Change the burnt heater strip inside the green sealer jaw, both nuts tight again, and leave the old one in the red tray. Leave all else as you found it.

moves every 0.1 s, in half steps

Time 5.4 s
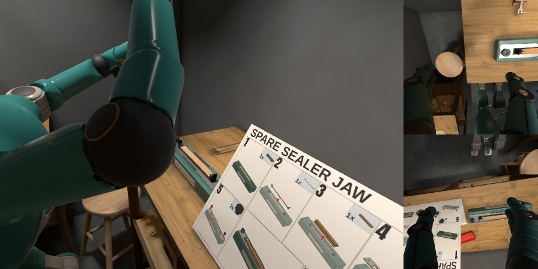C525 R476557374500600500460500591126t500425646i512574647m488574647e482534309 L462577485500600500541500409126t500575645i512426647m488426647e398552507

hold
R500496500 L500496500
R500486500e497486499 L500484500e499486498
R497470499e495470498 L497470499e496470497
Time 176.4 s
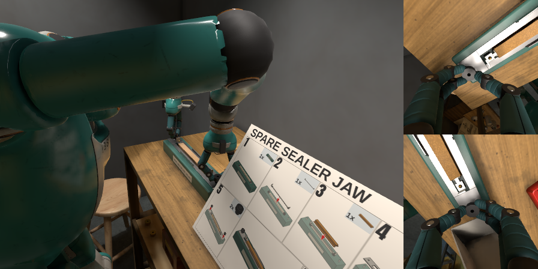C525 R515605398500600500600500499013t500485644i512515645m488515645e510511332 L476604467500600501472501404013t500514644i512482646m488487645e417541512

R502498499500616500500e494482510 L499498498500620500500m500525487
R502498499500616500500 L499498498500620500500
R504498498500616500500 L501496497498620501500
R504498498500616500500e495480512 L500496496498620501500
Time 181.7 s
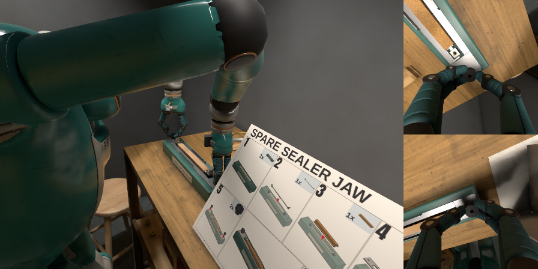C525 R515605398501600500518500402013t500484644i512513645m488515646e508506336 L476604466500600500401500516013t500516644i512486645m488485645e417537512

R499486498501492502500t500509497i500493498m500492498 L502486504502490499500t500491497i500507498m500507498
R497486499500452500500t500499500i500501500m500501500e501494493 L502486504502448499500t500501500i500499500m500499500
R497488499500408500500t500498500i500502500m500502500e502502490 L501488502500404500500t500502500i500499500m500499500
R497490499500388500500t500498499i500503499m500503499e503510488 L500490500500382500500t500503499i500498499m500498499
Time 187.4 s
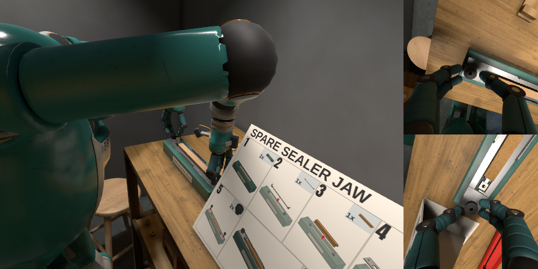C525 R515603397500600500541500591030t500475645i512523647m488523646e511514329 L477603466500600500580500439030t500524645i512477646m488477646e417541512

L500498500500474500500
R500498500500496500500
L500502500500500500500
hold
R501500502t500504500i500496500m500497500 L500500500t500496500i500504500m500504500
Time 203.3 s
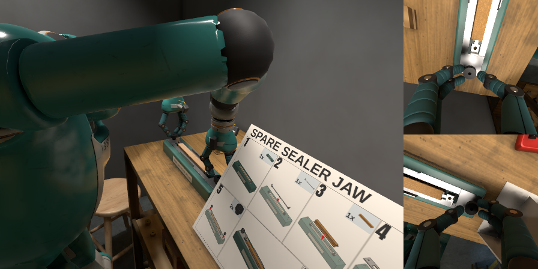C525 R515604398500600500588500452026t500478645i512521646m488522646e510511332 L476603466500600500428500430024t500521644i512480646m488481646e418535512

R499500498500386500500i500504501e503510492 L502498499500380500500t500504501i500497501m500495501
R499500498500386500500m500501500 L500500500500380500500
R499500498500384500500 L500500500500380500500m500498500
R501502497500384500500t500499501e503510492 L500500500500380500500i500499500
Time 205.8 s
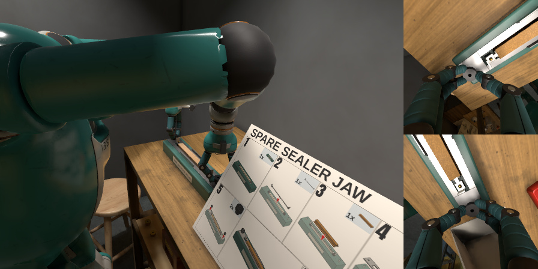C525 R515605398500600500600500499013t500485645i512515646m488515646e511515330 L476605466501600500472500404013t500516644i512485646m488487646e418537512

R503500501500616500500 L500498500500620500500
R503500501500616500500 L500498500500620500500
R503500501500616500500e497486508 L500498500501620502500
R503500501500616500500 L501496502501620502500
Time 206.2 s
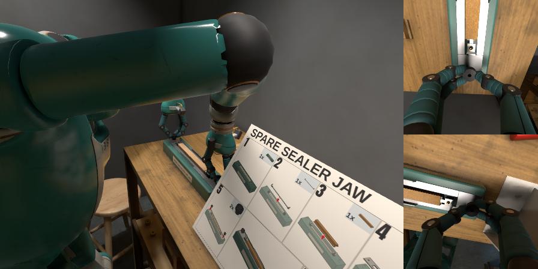C525 R515605398500600500565500424013t500485645i512515646m488515646e510512332 L476605467500600500408501462013t500516644i512485646m488486646e418536512

R503500501500608500500 L501496502500612500500e500486500
R502498499500566500500 L500496500500570500500
R502500499500524500500 L500496500500526500500t500471484i500524488m500524488
Lt500477488i500520491m500519491
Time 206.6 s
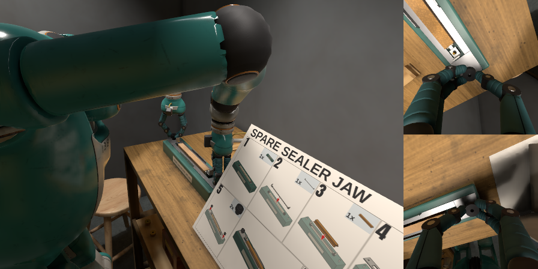C525 R515605398500600500518500402013t500485645i512515646m488515646e510510333 L476605467501600500401501515013t500516644i512485646m488486646e418535512

Lt500479490i500518492m500517492
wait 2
L499496498
L499494498
hold
Lt500475486i500521490m500520490
Lt500472484i500524489m500523489
Lt500469481i500526487m500526487
R501496497t500519491i500485494m500485494 L499492498t500483492i500514494m500514494
R499490498t500499500i500499500m500499500 L498486496t500501500i500500501m500500501
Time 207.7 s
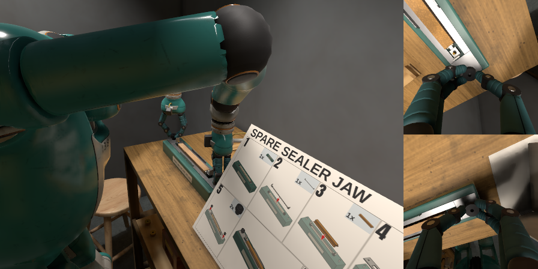C525 R515605398500600500518500402014t500484645i512515646m488516646e510510333 L476605467500600500401500515014t500516644i512484646m488486646e418535512

R497488499502472499500t500499500i500501500m500501500 L500482496500474500500t500502500i500498500m500498500
R496488497502428499500t500498500i500503500m500503500e500498491 L501484497500426500500t500503500i500498500m500497500
R498492496500396500500t500498499i500503499m500503499e503504492 L499496498500392500500t500503500i500496499m500496499
R498500496498386501500t500495500i500505500m500505500e505512491 L499506498498382501500t500504501i500494500m500493500
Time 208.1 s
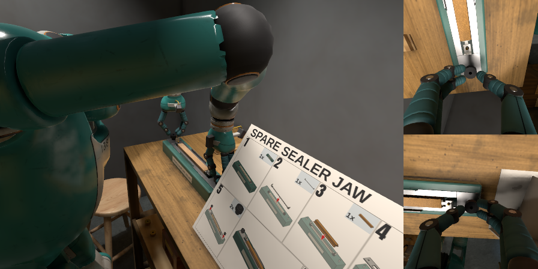C525 R515603398500600500568500426021t500481645i512519646m488519646e510510332 L476602466501600500409501458020t500520644i512482646m488483646e418534512

R501502497500384500500t500495500i500505500 L504504500498380501500t500504501m500494500
R502500499500384500500 L505498502500380500500t500504501i500496501m500495501
R501502497500386500500m500502500e502512495 L502500499500380500500
R501500497500386500500t500499500 L501500502500380500500
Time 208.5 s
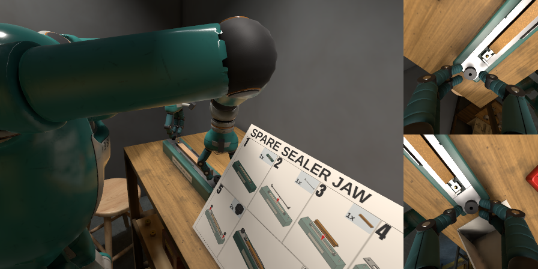C525 R515604397500600500600500503030t500476645i512523646m488523646e511514330 L477602466500600500476500403029t500524645i512477647m488477647e418536512

R502498499500384500500 L502500504500380500500
R502502499500384500500e503510496 L501502502500380500500
R503500501500384500500 L500500500500380500500
R503498501499384498500 L500498500500380500500e498498501
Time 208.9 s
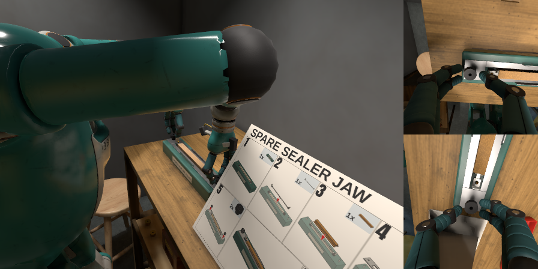C525 R516604397500600500562500578030t500476645i512524646m488523646e511516328 L477602466500600500561500421030t500524645i512477647m488477647e418537512

R503500501500412500500 L501498502500408500500
R501500502500456500500 L501498502500454500500
hold
hold
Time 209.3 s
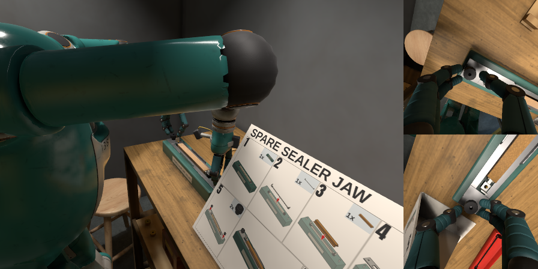C525 R516604397500600500536500593030t500476645i512524646m488523646e511517328 L477602467500600500583500443030t500524645i512477647m488477647e418537512

R500498500
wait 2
L500502500
hold
L500502500
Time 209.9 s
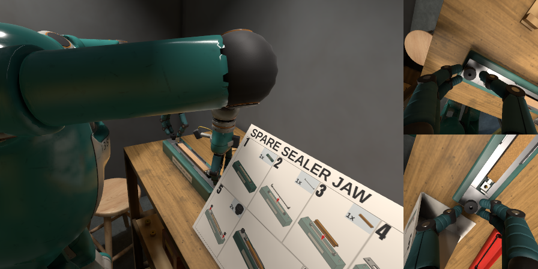C525 R516604397500600500536500593030t500476645i512524646m488523646e511517328 L477603467500600500582500443030t500524645i512477647m488477647e418537512

hold
hold
R500506500t500508500i500492500m500492500 L500506500t500492500i500509500m500509500
R500512500t500504500i500498500m500498500 L500512500t500497499i500503499m500503499
R500510500t500515495i500489497m500489497 L500510500t500485495i500513496m500513496
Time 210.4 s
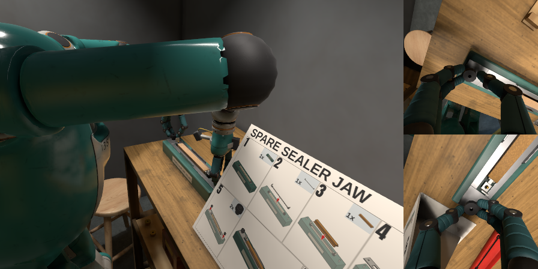C525 R516605397500600500536500593022t500480645i512520646m488519646e511518328 L477604467500600500582500443021t500520645i512481647m488481647e418538512

Rt500499500i500495500m500496500 Lt500496500i500506500m500501500
R500500500t500499501i500496501 Lt500502501i500503501m500499501
Rt500503499i500498499m500500501 Lt500493498i500503499m500507498
Rt500520492i500488495m500488495 Lt500479489i500514493m500519492
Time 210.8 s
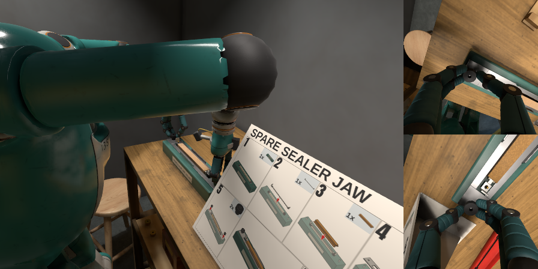C525 R516605397500600500536500593018t500481645i512517646m488516646e511518328 L477604467500600500582500443017t500518645i512486646m488482646e418538512

R500502500500508500500t500527486i500482492m500483492 L500502500500506500500t500474486i500517491m500522490
R498500501500550500500t500521490i500485494m500486494 L500500500500542500500t500477488i500514493m500520491
R498498501500594500500t500523488i500482492m500486494e499488503 L499500498500582500500t500477489i500513495m500522492
R496498502502616499500t500526486i500479490m500485493 L499498498500602500500t500475487i500514494m500523490
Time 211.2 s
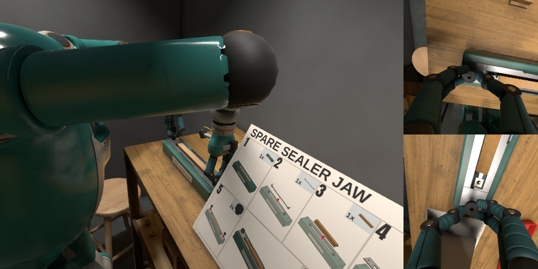C525 R516605397500600500574500567014t500484644i512517646m488512644e511517329 L477605466500600500553500415013t500516643i512489644m488483646e418538512

R496498502502620499500t500529483i500476489m500482492e498486505 L497498499500604500500t500476488i500513495m500523491
R497498504500620500500t500532480i500473487m500480490 L497500499500604500500t500474486i500515494m500525489
R500498504500620500500e498488510 L497500499500604500500t500470483i500517492m500527487
R500498504500620500500t500532480i500472486m500480490 L496498502500604500500t500467480i500519490m500530485
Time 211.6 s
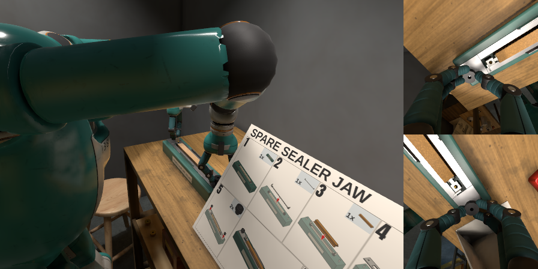C525 R515606397500600500599500484012t500485643i512517645m488511644e511515330 L477605466500600500479500402012t500516643i512490644m488483646e419537512

R502498504500620500500m500481491e497486508 L496498502500606500500
R502498504500620500500 L495500504500606500500
R502498504500616500500 L496500506500604500500t500468481i500518491
R504498503500592500500e495488507 L496498506500604500500e496486502
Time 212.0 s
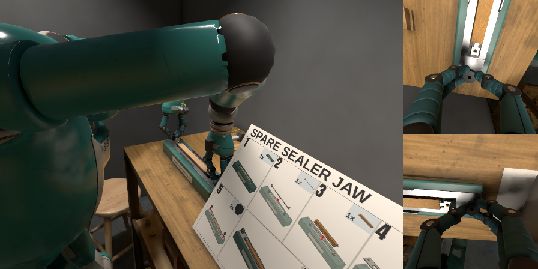C525 R514606398500600500553500415012t500485643i512517645m488510644e511513331 L476605465500600500416500446011t500515643i512490644m488483646e419536512

R504498503500564500500 L499498507500600500500
R504498503499550498500 L499498507500580500500
R503498501500542500500 L501500506502558499500
R504498500500526500500 L501500506502548499500
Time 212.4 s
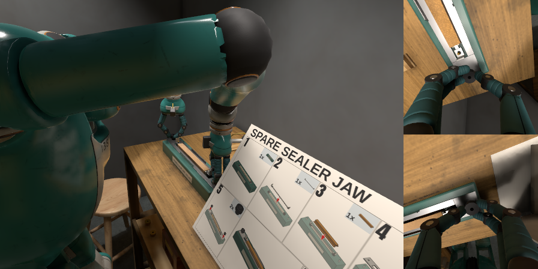C525 R514606398500600500521500402012t500485643i512517645m488511644e510511333 L476605465500600500400500499011t500515643i512490644m488483646e418535512

L502498508500542500500
L504498507500526500500
hold
hold
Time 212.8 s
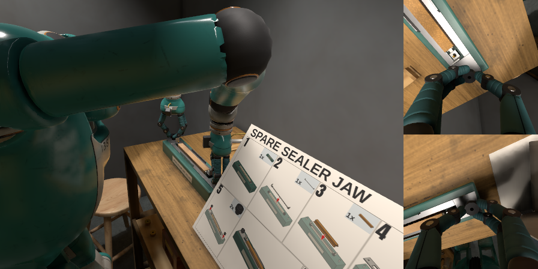C525 R514606398500600500519500402012t500485643i512517645m488510644e510511333 L475605465500600500401500515011t500515643i512490644m488483646e418535512

R504492498t500525487i500477490m500487494 L503492505t500475487i500514494m500524490
R504486498500492500500t500509496i500492497m500495498 L503486505502492499500t500491496i500505498m500508497
R504486498500452500500t500499500i500501500m500501500 L504486505502450499500t500501500i500499500m500499500
R501488497502410499500t500498500i500502500m500502500e501502488 L504488505500404500500t500502500i500499499m500499499
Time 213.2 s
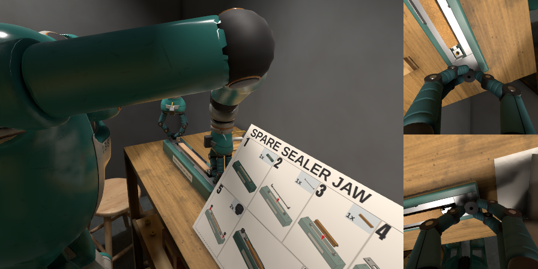C525 R515605398500600500533500405014t500483644i512518646m488511644e510511332 L476604466500600500400500500014t500515644i512489645m488480647e418534512

R499492494502388499500t500498500i500503500m500504500e501504488 L504492503500382500500t500504500i500498499m500498499
R503496496500382500500t500498500i500503500m500503500e504508489 L502498504500378500500t500504500i500496500m500497500
R503504496498382501500i500502500 L503504501500378500500i500492501
R502502499500384500500t500499499i500501500 L503500501500380500500t500503501i500492501e502502499
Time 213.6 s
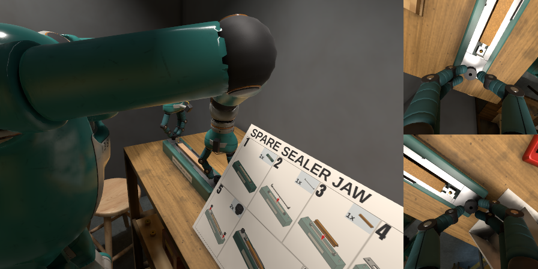C525 R515604397500600500596500472021t500480644i512521646m488515645e511513330 L476603466500600500446500416022t500520644i512484645m488478646e418535512

R502498499500386500500 L503498501500380500500i500493501
R501498497500386500500t500499500m500505500e502508495 L503498501499380498500t500503501i500495501
R501502497500384500500m500505501 L501502502500380500500m500499500
R503500501500384500500t500498501i500501500m500505501 L502500504500380500500t500503501i500497501
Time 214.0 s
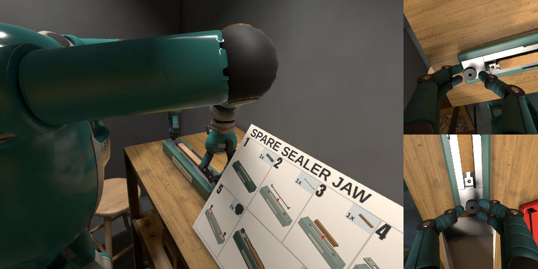C525 R515604397500600500584500554024t500479644i512521646m488519645e511516328 L477603466500600500532500405028t500523645i512478646m488477646e418536512

R503498501500386500500t500499501e501506497 L502498504500380500500
R503500501500392500500t500498501m500502501 L501500502500388500500
R501498502500432500500t500498501m500503501 L500500500500430500500
R500500500500476500500i500501501
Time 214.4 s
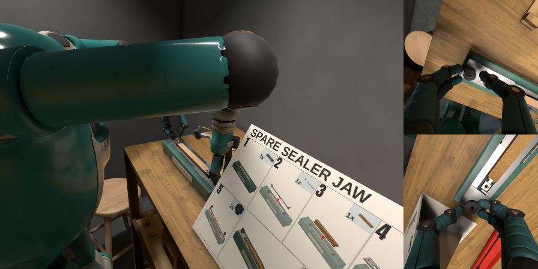C525 R516604397500600500537500593028t500477645i512522646m488521646e511517328 L477603467500600500582500443030t500524645i512477646m488477646e418538512

Rt500498501
hold
R500500500t500504500i500496500m500496500 L500500500t500496500i500503500m500504500
R500506500t500508500i500492500m500493500 L500506500t500489500i500511500m500511500
R503512501t500510497i500492498m500493498 L500510500t500491497i500506498m500507498
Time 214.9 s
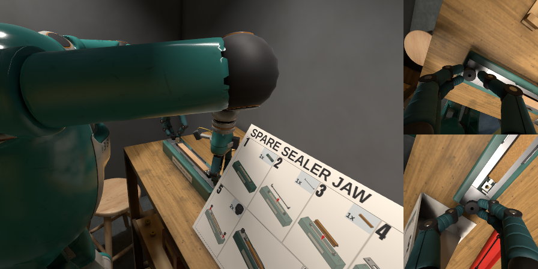C525 R516605397500600500536500593021t500481645i512519647m488518646e512518328 L477604467500600500582500443020t500519646i512482646m488481647e418538512

Rt500502500i500497500m500498500 L498508501t500498500i500502500m500501500
Ri500500499m500496500 L500504500t500501500i500504500m500499500
R500502500i500501500m500498501 Lt500502501i500502502
Rm500496501
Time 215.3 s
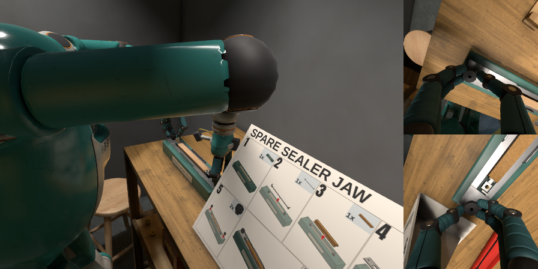C525 R516605397500600500537500593019t500481645i512519646m488515646e512518328 L477605467500600500582500443020t500519645i512485647m488480647e418538512

Rt500507497i500494498m500496498 Lt500493497i500504498m500506498
R499500498500506500500t500521491i500483494m500486494 Lt500478491i500515493m500517494
R499500498500542500500t500523489i500481493m500484492 L500498500500514500500t500468483i500523488m500526489
R497498499500578500500t500523489i500481493m500483492e497488504 L499498498500532500500m500525489
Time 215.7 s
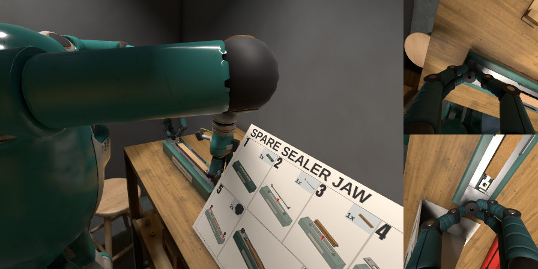C525 R516606397500600500555500583013t500484644i512518646m488512645e512519328 L477605467500600500578500437013t500515644i512488645m488482646e418538512

R496498502500584500500t500524488i500479492m500482492 L499498498500548500500t500470483i500523489m500526488
R496498502500572500500t500525487i500478491 L498498496500558500500t500468480i500522489m500529486e502488499
R497498504500566500500t500528484i500475489m500481491 L498498496500564500500t500467479m500530485
R497498504500564500500t500531482i500473488m500479490 L496498497500566500500i500520490
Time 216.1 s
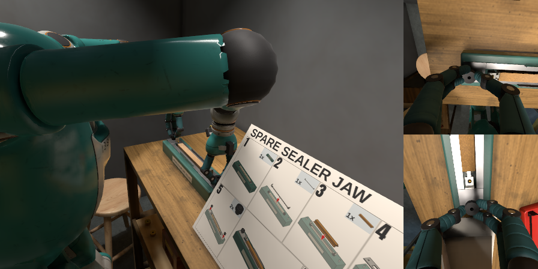C525 R515606397500600500590500543012t500485644i512517646m488510644e511517329 L477605466500600500545500411010t500514644i512492644m488482646e419537512

R497498504502564499500t500533480i500471486m500478489 L496498497500566500500i500519490
R497498504502564499500e500490504 L495498498500566500500
R500498504500566500500m500480490 L496498500500566500500
R500498504500562500500m500481490 L496498500500562500500
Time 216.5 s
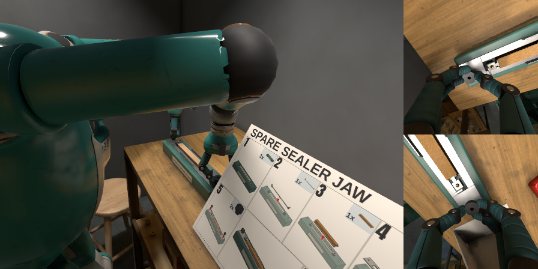C525 R515606397500600500600500497011t500485644i512517646m488509644e511515329 L477605466501600500500500400010t500514644i512493644m488482646e419537512

R502498504500540500500 L496498500500540500500
L496498502500518500500i500517492m500531485
hold
hold
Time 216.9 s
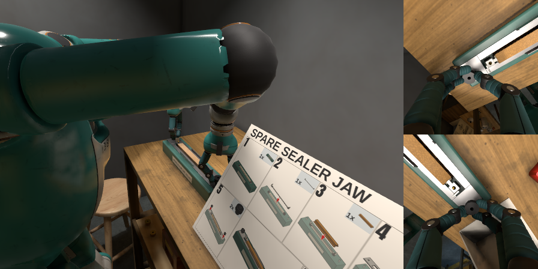C525 R515606397500600500599500486011t500485644i512517646m488509644e511515329 L477605466501600500488500401009t500514644i512493644m488482646e419537512

R502498504499526498500 L495498503500522500500
R503498505499550498500 L495498503501542502500
R503498505500558500500e496490506 L495498503501552502500
R503498505502558499500i500470485m500482491 L495498503500550500500
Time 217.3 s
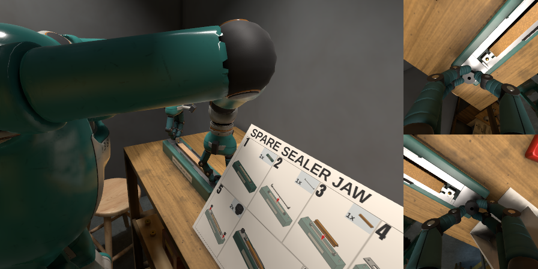C525 R514606397500600500591500460010t500485644i512517646m488508644e511514330 L477605465500600500465501406010t500514644i512493644m488482646e419536512

R504498505502560499500 L495498504500532500500
R504496505500556500500 L495498504501514502500
R506498504500536500500
Li500515492m500532483
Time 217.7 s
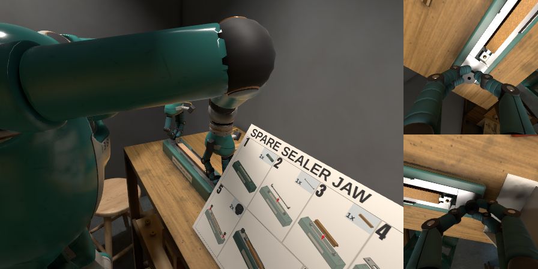C525 R514606397500600500572500431010t500485644i512517646m488508644e510514331 L477605465501600500453501412009t500514644i512493644m488482646e419536512

hold
Rm500484492
L496498506500506500500
L495498504500522500500
L495498504500538500500
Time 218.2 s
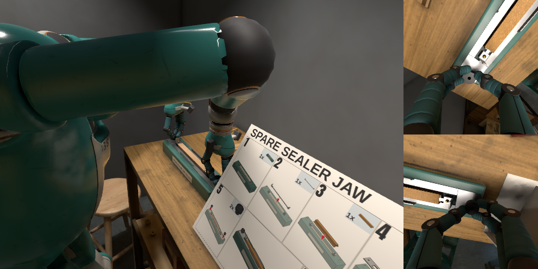C525 R514606397500600500572500431010t500485644i512518646m488508644e510514331 L477605465501600500448501414010t500514644i512493644m488482646e419536512

L495498504501546502500
L495498504501544502500
L496498506501530502500
L496498506
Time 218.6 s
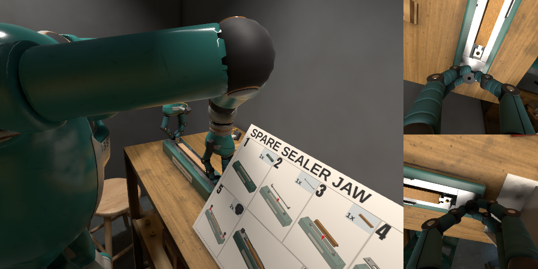C525 R514606397500600500572500431010t500485644i512518646m488508644e511514331 L477605465501600500428501430010t500514644i512493644m488482646e419536512

Rt500532479i500469484m500484493 Li500515493
hold
R506498504500508500500
R506498504500522500500
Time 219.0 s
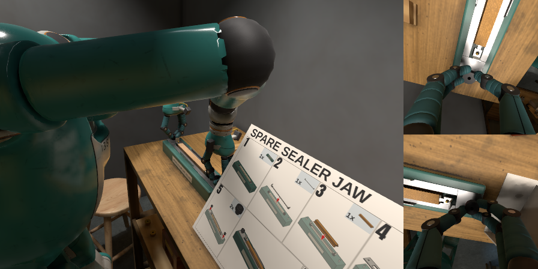C525 R514606397500600500571500430010t500485644i512518646m488508644e511514331 L477605465501600500428501431010t500514644i512493644m488482646e419536512

R506498504501536497500
R506498504501542497500
R506498504500540500500e498490505
R508498503500528500500
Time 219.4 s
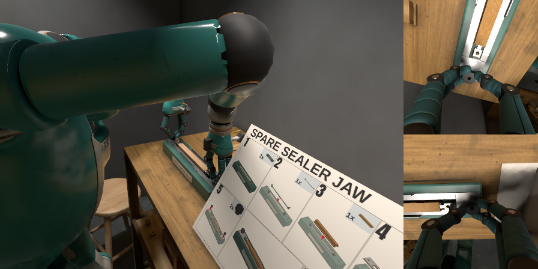C525 R514606398500600500550500413010t500486644i512518646m488508645e510513332 L477605465501600500428501431010t500514644i512493644m488482646e419536512

Li500514493
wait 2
R507496501t500517492i500483493m500492497 Lt500482491i500507497m500518493
Rt500501500i500499500m500499500 L496496506t500501500i500501500m500501500
Rt500499500i500501500m500501500 Lt500501500i500499500m500499500
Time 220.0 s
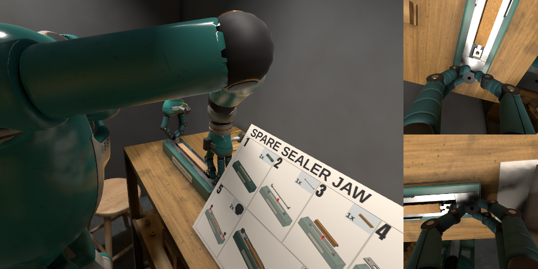C525 R514606398500600500548500412013t500484645i512519646m488509645e510512332 L477604465501600500428501431013t500516644i512491645m488481647e419536512

R507494501t500498500i500502500m500503500 L496494506t500502500i500498500m500498500
R507484501502500499500t500498499i500503500m500504500 L496486506500500500500t500502500i500497500m500497500
R505472502t500493500i500508500m500513500 L497474504t500507500i500487500m500492500
R498456501500498500500t500489500i500509500m500518500 L494456501t500512500i500482500m500490500
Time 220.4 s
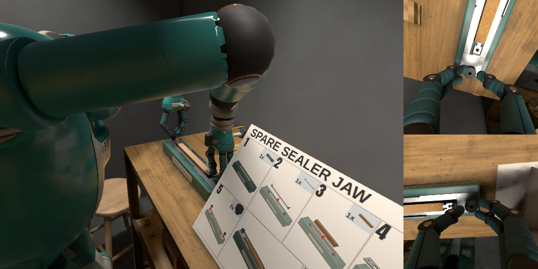C525 R515601398501600500548500412025t500478645i512524646m488517645e510510331 L476600466501600500427501431024t500521645i512484645m488476647e418534512

R489446501i500506500m500516501 L491444495t500510501i500484501m500494500
R477434498t500495501m500508501 L482434486i500491501m500498500
R467430496 L472430480e492458502
R459432498 L468430476e491456500
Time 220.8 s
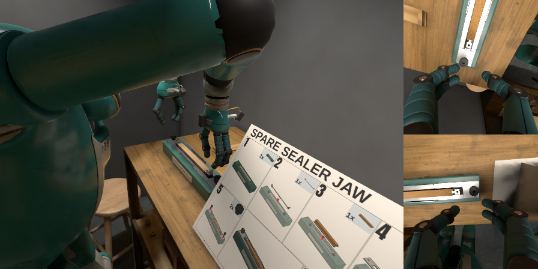C525 R510589398500600500548500412040t500471645i512528646m488529646e508503328 L472588463501600500427501431040t500529646i512472646m488471647e416527513

R460438500 L471434476
R467450501 L479450484
R479472499 L487472491
R491486500 L496488495
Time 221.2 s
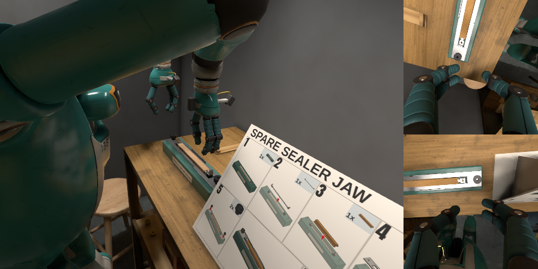C525 R503578398500600500548500412040t500471646i512528646m488528646e505496327 L467577459501600500427501431040t500529646i512472646m488472647e415521513

hold
R500498500
hold
hold
